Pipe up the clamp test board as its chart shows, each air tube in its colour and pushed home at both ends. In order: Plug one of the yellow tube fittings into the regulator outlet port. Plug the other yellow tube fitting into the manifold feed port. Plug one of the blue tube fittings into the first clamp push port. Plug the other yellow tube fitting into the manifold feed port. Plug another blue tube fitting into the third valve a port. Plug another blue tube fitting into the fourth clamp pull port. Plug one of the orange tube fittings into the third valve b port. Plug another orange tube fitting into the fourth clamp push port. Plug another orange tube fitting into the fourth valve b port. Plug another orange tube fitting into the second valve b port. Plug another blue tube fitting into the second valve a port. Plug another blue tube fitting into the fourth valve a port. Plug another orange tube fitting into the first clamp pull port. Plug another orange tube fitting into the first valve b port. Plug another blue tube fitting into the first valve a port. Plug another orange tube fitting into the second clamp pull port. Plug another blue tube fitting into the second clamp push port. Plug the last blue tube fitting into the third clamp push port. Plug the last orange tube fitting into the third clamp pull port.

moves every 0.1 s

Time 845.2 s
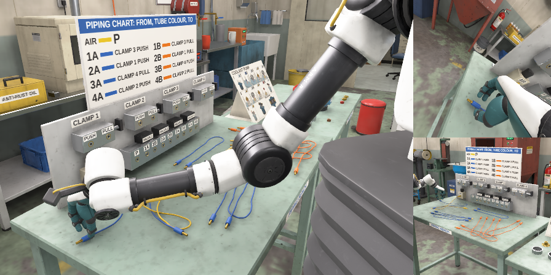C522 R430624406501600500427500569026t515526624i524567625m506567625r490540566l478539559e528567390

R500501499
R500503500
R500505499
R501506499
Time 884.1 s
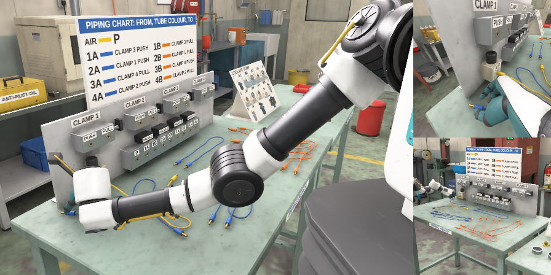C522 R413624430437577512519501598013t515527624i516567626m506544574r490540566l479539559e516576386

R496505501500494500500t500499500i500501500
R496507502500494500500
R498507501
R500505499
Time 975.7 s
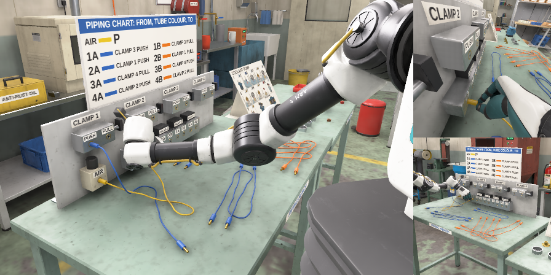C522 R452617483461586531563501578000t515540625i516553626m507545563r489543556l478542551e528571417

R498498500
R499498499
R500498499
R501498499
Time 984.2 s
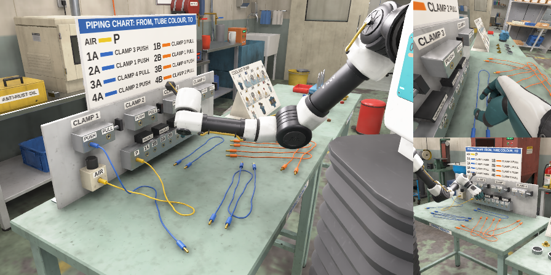C522 R485606516462586534568501574013t515527624i515566625m507544574r490540566l479539560e563579459

R487498477 B491486494
R487498477500499500500 B491486494
R487498477500499500500 B491485495
R487499479500499500500 B491485495
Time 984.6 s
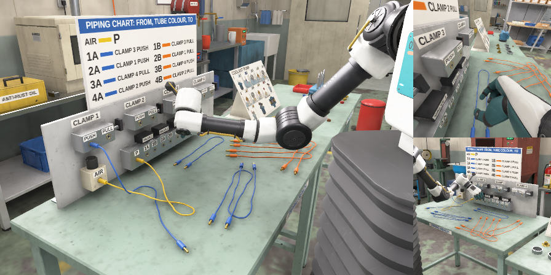C522 R485606515462586534567500574013t515527624i515566625m507544574r490540566l479539560e562579459

R486498479500498501500 B491486494
R488498479 B491487494
R488497478 B491487495
R488498478500499500500 B492486495
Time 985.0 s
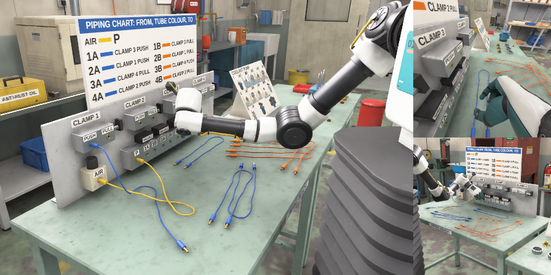C522 R485606515462586534567501574013t515527624i515566625m507544574r490540566l479539560e563578460

R488498480 B492487494
R488499482500498500500 B492488495
R489498482 B492488495
R490498481 B493488495
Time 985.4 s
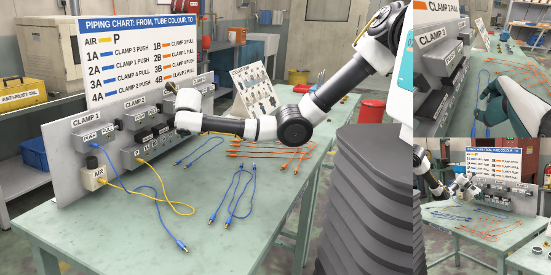C522 R485606516462586534567501574013t515527624i515566625m507544574r490540566l479539560e563577460

R491498483500499500500 B493489496
R491498483 B493490496
R492498485 B494491496
R493498485500499500500 B495491496
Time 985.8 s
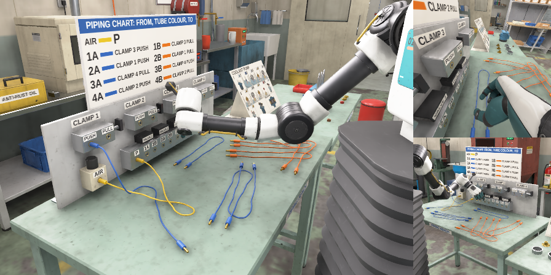C522 R485606515462586534567501574013t515527624i515566625m507544574r490540566l479539560e563575461

R493498487 B495492497
R493498489 B495493497
R494498489 B496493497
R496497490500499501500 B497494498
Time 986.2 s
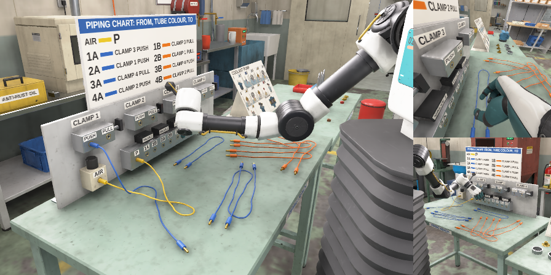C522 R485606516462586534567501574013t515527624i515566625m507544574r490540566l479539560e563574462

R496498492 B497495498
R497499493 B497496498
R498498495 B498497499
R499498496
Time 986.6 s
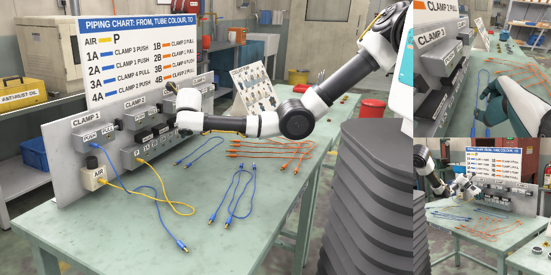C522 R485606516461586534567501574013t515527624i515566625m507544574r490540566l479539560e564573462

B499499500
hold
hold
R500499500499496500500i500501500
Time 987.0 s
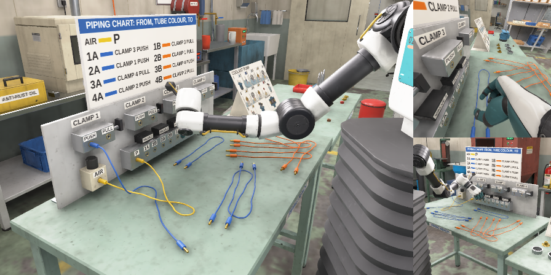C522 R485606515461586534567501574013t515527624i515566625m507544574r490540566l479539560e564573462

R499501500499492499500
R498502500498487499500
R497502499498483499500
R496502499497482499500
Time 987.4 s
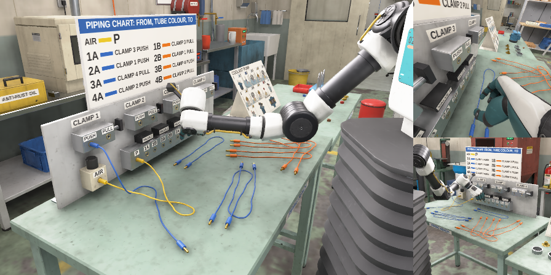C522 R484607515458587525554502584013t515527624i515567625m507544574r490540566l479539560e568576463

R496503499498482499500
R497503500498482500500
R497502500498481500500
R497502499498481499500
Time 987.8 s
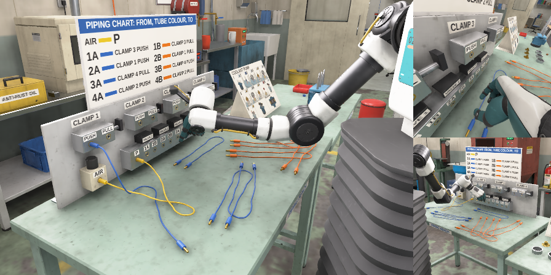C522 R482609515454588510530505595013t515527624i515567625m507544574r490540566l479539560e573580467

R498503498498482499500
R498502498499482500500
R498502497499482500500
R499502497499482500500
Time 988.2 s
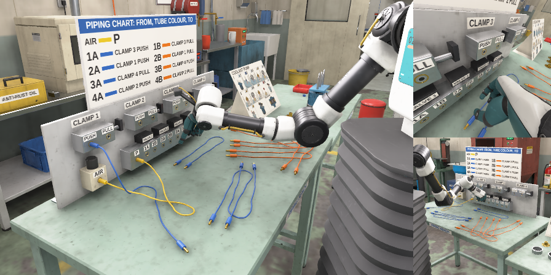C522 R480611514454589496504507600013t515527624i515567625m507544574r490540566l479539560e578582471

R499503497499481500500
R499502497500481501500
R500501496500482501500
R500502496500482501500
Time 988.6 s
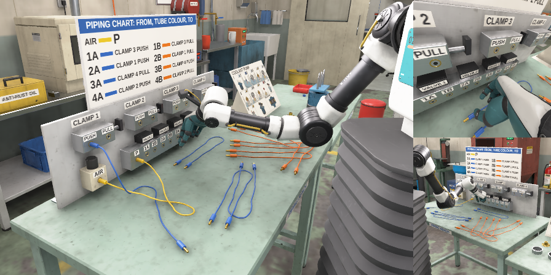C522 R480613512457589484478507597013t515527624i515567625m507544574r490540566l479539560e583584475

R500502496500481501500
R500502496500481501500
R501502496500482501500
R501502496500482502500
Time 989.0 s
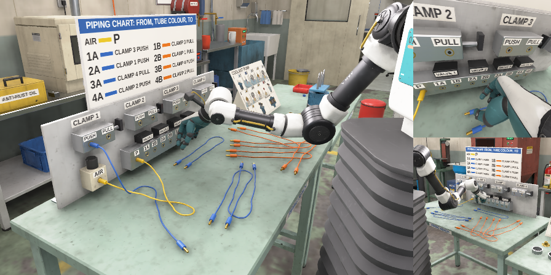C522 R479615511462588473453507588013t515527624i515567625m507544574r490540566l479539560e587584481

R501502495500482502500
R501503496500482502500
R500503496501481502500
R499505497501481503500
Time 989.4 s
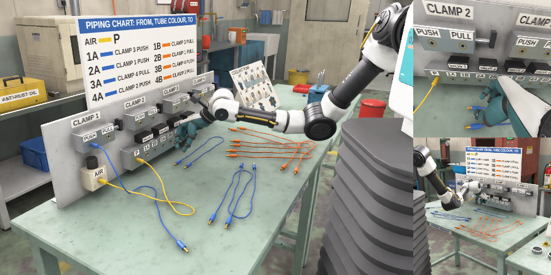C522 R480617509468588464432505573013t515527624i515567625m507544574r490540566l479539560e590583486

R498507496501482503500
R497508498500484503500
R497508499500486502500
R497507500501489502500
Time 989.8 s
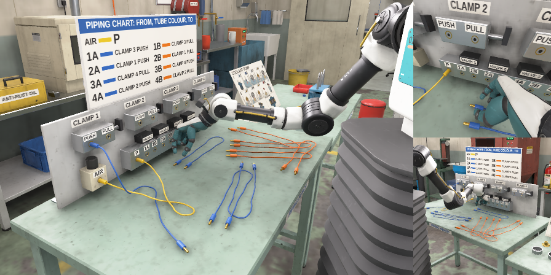C522 R478621508474587458416502555013t515527624i515567625m507544574r490540566l479539560e589581490

R497506500501492502500
R499503500500495501500
hold
hold
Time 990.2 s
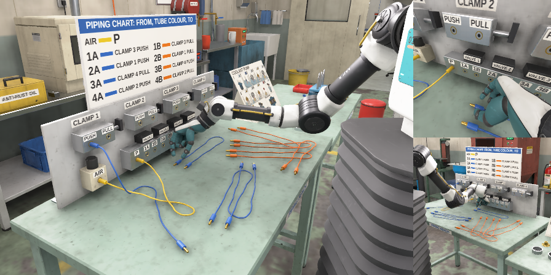C522 R478623508476587456412500548013t515527624i515567625m507544574r490540566l479539560e587579491

R501498499
hold
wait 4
R502504500500501500500
R502510501
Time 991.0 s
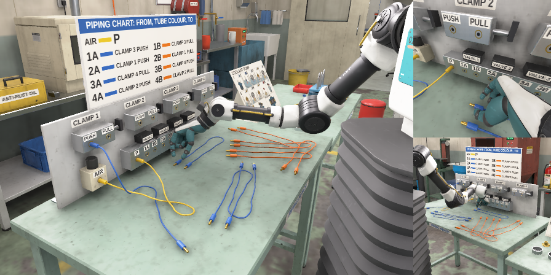C522 R478624509476587456413500548013t515527624i515567625m507544574r490540566l479539560e587579491

R502511501
R501507500
R501505499
R501503499
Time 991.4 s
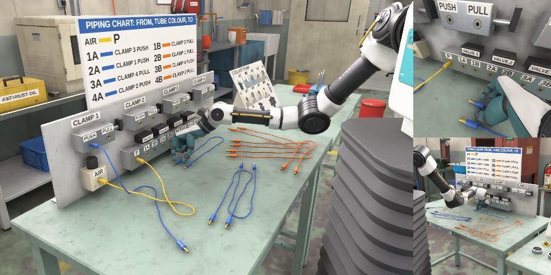C522 R478628509476586456413500548013t515527624i515567625m507544574r490540566l479539560e587580490

R501502499
R501501500
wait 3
Rt499500500
Rt499504500i500496500
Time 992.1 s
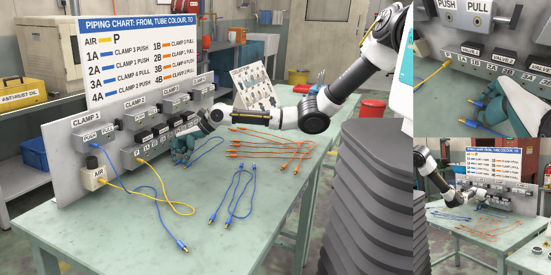C522 R478629509476586456413500549013t516527624i515567625m507544574r490540566l479539560e586580490

hold
Rt499504500i500496500
Rt499504500i500496500
Rt499504500i500496500
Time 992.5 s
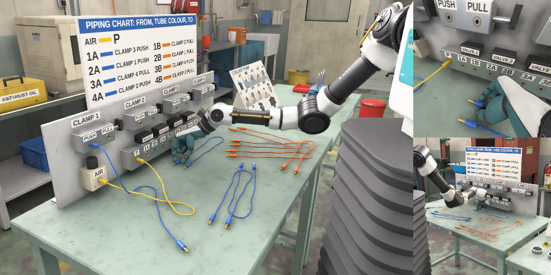C522 R478629509476587456413501549007t516531624i515562625m507544574r490540566l479539560e586579490

Rt499504500i500496500
Rt499505500i501495500
Rt499505500i501495500
Rt499505500i500499500
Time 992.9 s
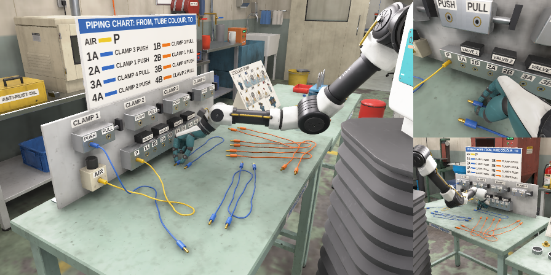C522 R478629509476587456413500549002t516534625i516558626m507544574r490540566l479539560e586579490

Rt499504499i500497499
Rt500508497i501493497m500500498r500500498l500500498
Rt500511495i502488495m500500497r500500497l501500497
Rt500511496i502489496m500500497
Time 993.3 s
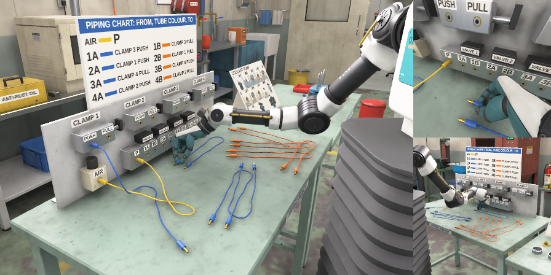C522 R478629509476587456413500549000t516535624i516557625m507544571r490540564l479539557e586580490

Rt500510497i502491497m500500497r500500497l501501497
Rt500507498i501495499m500500497r500500497
Rt499505499i500496499m500500497l500500498
Rm500500497r500501497l500500498
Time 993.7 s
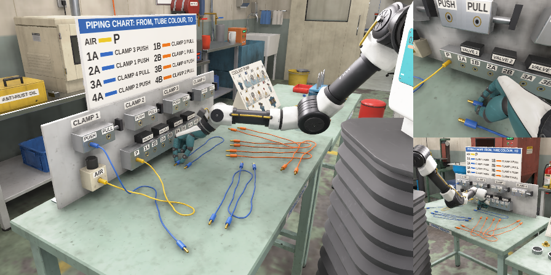C522 R478629509476587456413500549000t516535624i516557625m507544568r490540561l479540555e586580490

hold
Rt500507498i501493498l500501499
R501497498t500508497i501492497m500500498r500501498l500501499
R501496498t500510497i501491497m500501498l500501498
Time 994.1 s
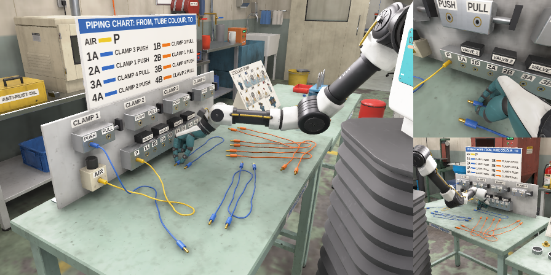C522 R478629509476587456413501549000t516535624i516557625m507544566r490542558l478541553e586580490

R501495499t500508498i501492498m500501497r500501498
R501494499t501505499i501496499m500500499
R501494499m500499501r500500501l500500501
R501493499i501495498
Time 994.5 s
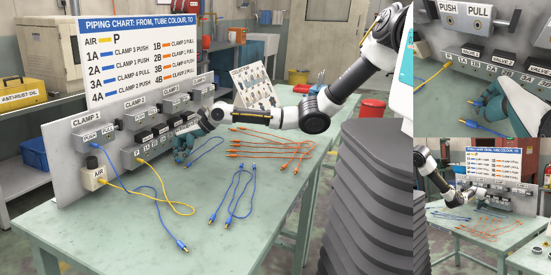C522 R478627509476587456413500549000t516535625i516557626m507544565r490542558l478541552e587580491

R500492500m500500502
R502491499
R505490497
R509491495500499500500r500500501l501499501
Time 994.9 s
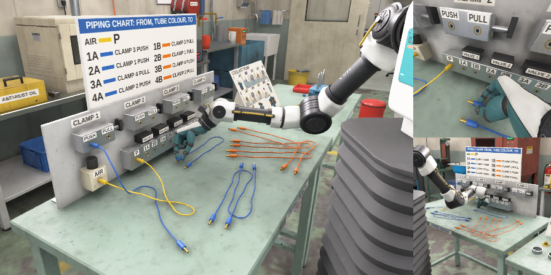C522 R479625509476587456413500549001t516535625i516557625m507544566r490542558l478541553e588580491

R513490493500498500500
R516493492500497500500
R517498490500497500500
R515502491500498500500
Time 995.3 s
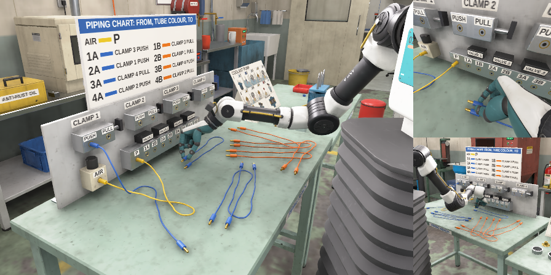C522 R485623505478587455411501545001t516535625i516557625m507544566r490542559l479540554e595581493

R511503493500498500500
R506501496
hold
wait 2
R500499498
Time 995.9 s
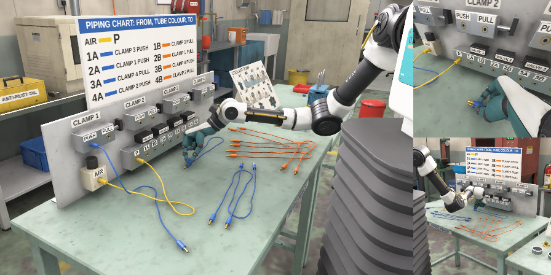C522 R487624504478587455410500544001t516535625i516557625m507544566r490542559l479540554e598582494

R500500497
R500501497
R500501498
R500500498
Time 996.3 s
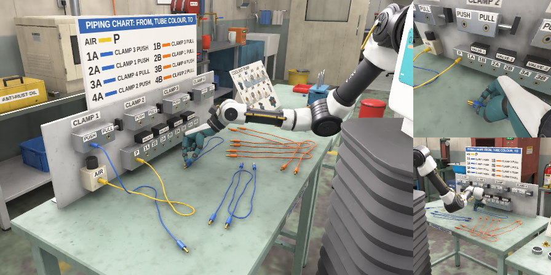C522 R487625504478587455410501544001t516535625i516557625m507544566r490542559l479540554e598583493

R501500498
R501499499
hold
hold
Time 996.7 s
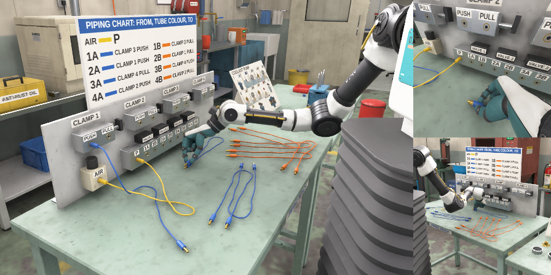C522 R487625504478587455410500544000t516535625i516557625m507544566r490542559l479540554e598583493

Ri500497499m499499501
Rl500500501
Rr500499501
Rt501504499m500500501
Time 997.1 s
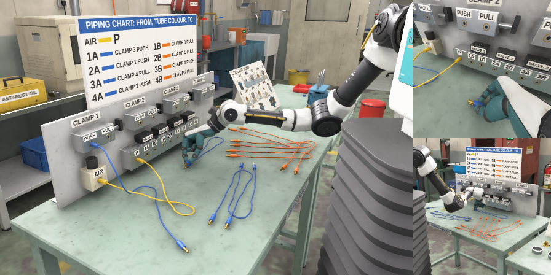C522 R487625504478587455410500544000t516536625i516558625m506544567r490542560l479540554e598583493

Rt501503499
Ri500497499m500500502r500500501l500500501
Rt500502499
Rm500500502r500500502l501499502
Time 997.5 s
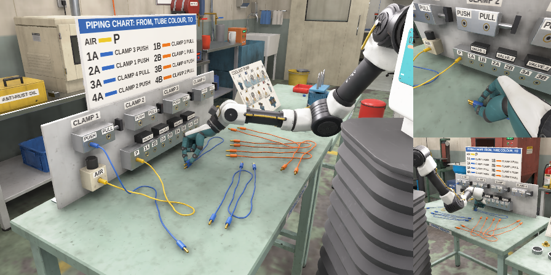C522 R487625504478587455410500544000t516535624i516558625m506543569r490541561l478540555e598583493

Ri500498500
Rm500500502
Rr500500501l500500501
hold
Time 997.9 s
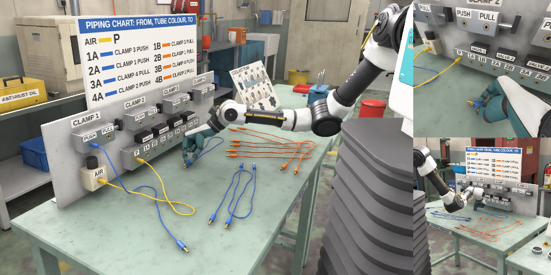C522 R487625504478587455410500544001t516535624i516558626m506543571r490541563l479539557e598583493

Rt499501500
hold
R500500499m500500501r500500501
R500501499
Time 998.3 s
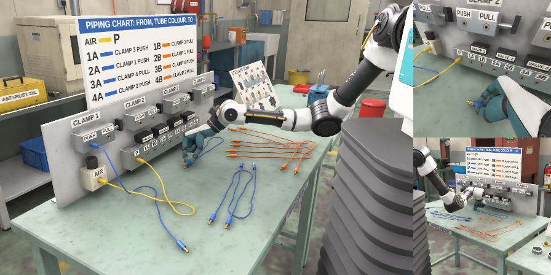C522 R487625504478587455410500544001t516534625i516558626m506543571r490541563l479539557e597583493

R501501499
R501501499
R501502499
hold
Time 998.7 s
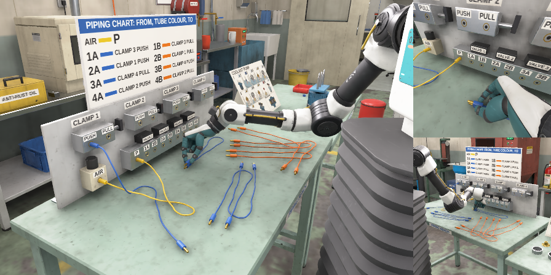C522 R487626504478587455410500544001t516534625i516558626m506543572r490541564l479539557e597583493

hold
hold
hold
R502502498
hold
